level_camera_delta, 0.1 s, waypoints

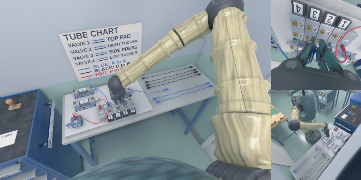R -112 644 515, -11 93 34, -95 1 -33, 14. Base. Head -18 47. Camera 764, 0 73 68, 100 0 0

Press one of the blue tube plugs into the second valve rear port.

R493502502501499500487 B501500500 E502500
